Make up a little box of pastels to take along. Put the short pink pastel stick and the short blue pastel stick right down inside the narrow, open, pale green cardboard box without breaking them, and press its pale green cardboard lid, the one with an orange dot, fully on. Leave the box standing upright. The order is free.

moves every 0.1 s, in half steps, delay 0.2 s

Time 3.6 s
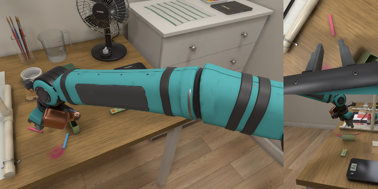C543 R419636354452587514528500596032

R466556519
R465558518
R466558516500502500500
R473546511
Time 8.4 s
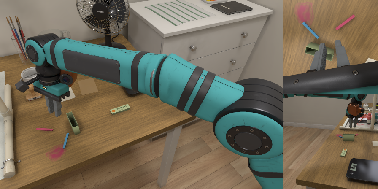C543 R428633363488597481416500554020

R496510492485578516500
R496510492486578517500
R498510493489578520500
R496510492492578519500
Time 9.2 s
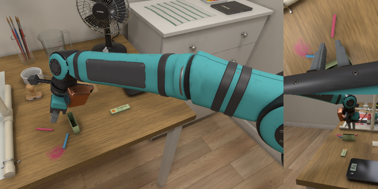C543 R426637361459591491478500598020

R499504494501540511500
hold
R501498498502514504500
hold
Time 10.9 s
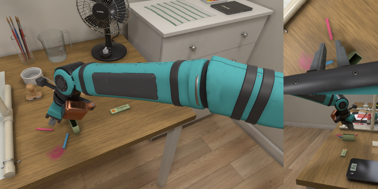C543 R426638360450586505510500600020

R466566501498494499500
R469558500
R476544501
R484526500
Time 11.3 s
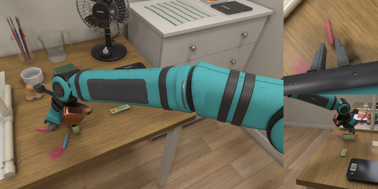C543 R420648360451587503506501600020

hold
hold
hold
hold
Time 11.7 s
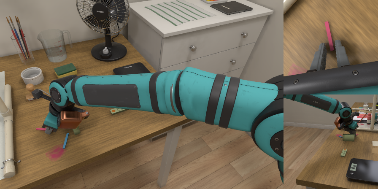C543 R418652360451587502506501600020

R503496500502498501487
hold
hold
hold
hold
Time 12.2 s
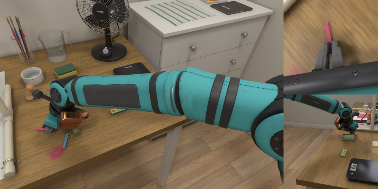C543 R418652360450587503505500600007

hold
R506474499498492496500
R510450500499482492500
R516422503500466484500
R520410504502452478500
R523418506503438477500
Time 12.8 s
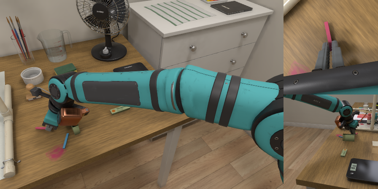C543 R419648360452588500500500600007

R526434506505430478500
R528452507508424481500
R528466507508422484500
R528476507510422485500
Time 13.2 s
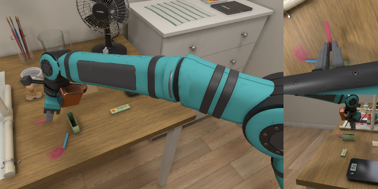C543 R422636361465593488469500595007

R529480506510422485500
R529484506510422488500
R529488506512422489500
R529488506513422490500
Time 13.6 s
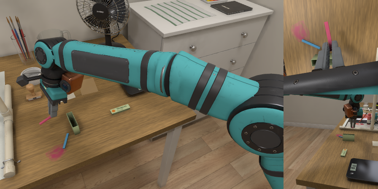C543 R427632362481596481428500570007

R529488506515422491500
R529490506515422494500
R529490506515422494500
R529490506515422497500
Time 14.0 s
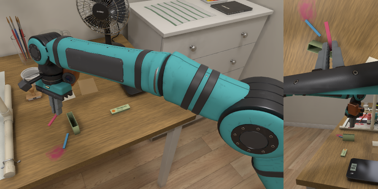C543 R430631363492598483408500539007

R526488506517422498500
R528488507516424500500
R528488507516424503500
R526490506513430503500
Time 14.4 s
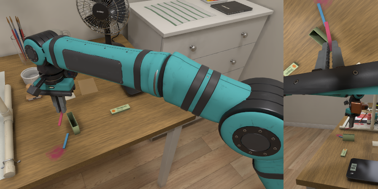C543 R435630364500600490400500492007

R523490503512438504500
R520490504510450503500
R516492503507462504500
R510494503506476502500
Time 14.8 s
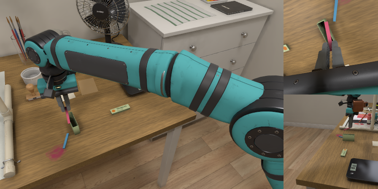C543 R438629365501600497408500461007

hold
hold
hold
hold
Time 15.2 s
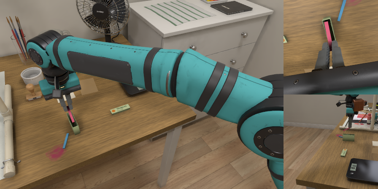C543 R439629366500600500414500449007

R501500498511498506500
R503506500520498514500
R504516498532496521500
R505526497536498522500
R505536494536498522500
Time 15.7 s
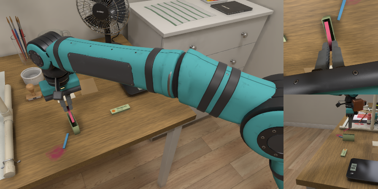C543 R439629366498600503415500448007

R506546492533498519500
R508546491527500517500
R508538491520500514500
R506524492512500510500
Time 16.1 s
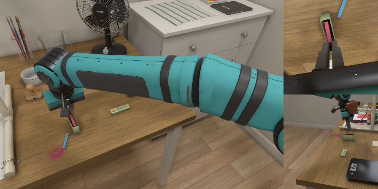C543 R440635365487597522415500447007

hold
hold
hold
hold
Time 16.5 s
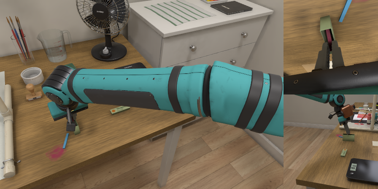C543 R440640364480593530415499447007

R503496500500500500519
hold
hold
hold
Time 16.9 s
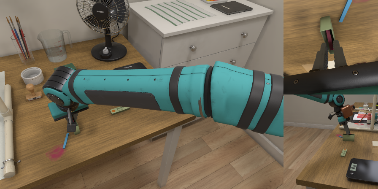C543 R440640364480593530415499447026

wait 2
R501486496497488497494
R501474493494476495500
R500462487489458491500
R501456483486446489500
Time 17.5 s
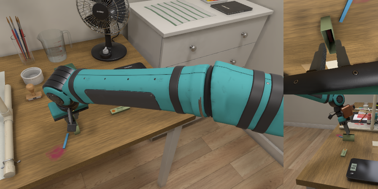C543 R440640364480594529416500445020

R501462477484434485500
R497470475484428482500
R497480472486424479500
R497488472488422477500
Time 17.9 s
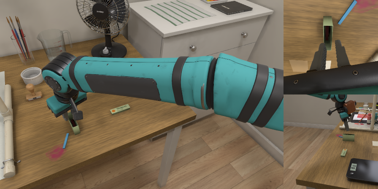C543 R440634361480597517436500424020

R498494470489422476500
R500500469490422474500
R498504467493422474500
R498504467497422475500
